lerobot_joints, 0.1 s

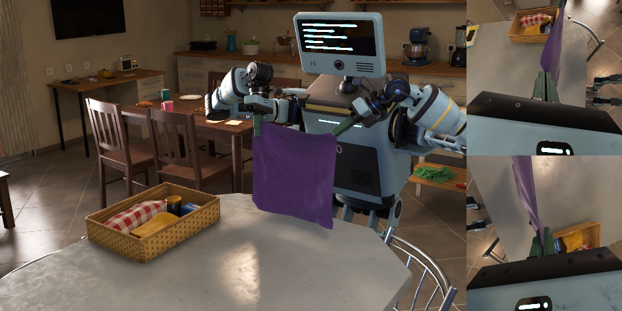R joints 118 37 -60 111 91 -102 -20, 468 -134 1218, 36 21 -91, 93 1 37, 2. L joints 118 54 -61 109 114 -73 -37, 466 152 1269, 28 -70 -65, -92 -2 -38, 1. Torso joints 456. Base. Camera 1773 805 1685, -74 -59 -32, -62 79 -3
{"right_j1.pos": 118.2, "right_j2.pos": 37.4, "right_j3.pos": -59.8, "right_j4.pos": 110.8, "right_j5.pos": 91.0, "right_j6.pos": -102.3, "right_j7.pos": -19.6, "right_grip.pos": 2, "left_j1.pos": 118.0, "left_j2.pos": 54.4, "left_j3.pos": -60.5, "left_j4.pos": 108.9, "left_j5.pos": 113.7, "left_j6.pos": -72.7, "left_j7.pos": -36.7, "left_grip.pos": 1, "t1.pos": 455.7, "forward.pos": 0.0, "left.pos": 0.0, "turn_left.pos": 0.0}

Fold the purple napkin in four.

{"right_j1.pos": 118.4, "right_j2.pos": 37.4, "right_j3.pos": -60.2, "right_j4.pos": 110.8, "right_j5.pos": 91.0, "right_j6.pos": -102.3, "right_j7.pos": -19.7, "right_grip.pos": 0, "left_j1.pos": 117.5, "left_j2.pos": 54.6, "left_j3.pos": -60.3, "left_j4.pos": 108.8, "left_j5.pos": 114.3, "left_j6.pos": -72.5, "left_j7.pos": -37.5, "left_grip.pos": 0, "t1.pos": 456.1, "forward.pos": 0.1, "left.pos": -0.1, "turn_left.pos": 0.0}
